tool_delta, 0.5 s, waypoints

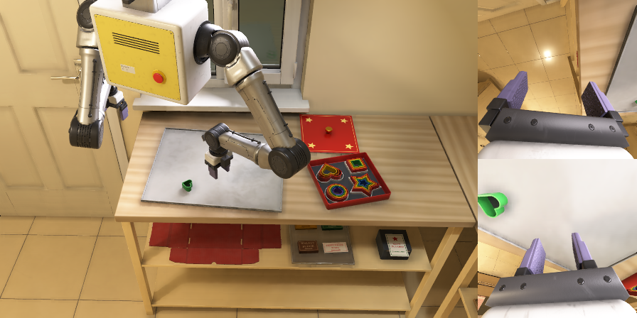R -72 1237 1236, 0 100 0, 73 0 68, 48. L -513 1171 1507, 0 100 0, 92 0 -40, 94. Base. Camera 1319, 0 69 72, 100 0 0

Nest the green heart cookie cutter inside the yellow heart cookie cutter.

R573400518500500506500 L500500500 B500500500
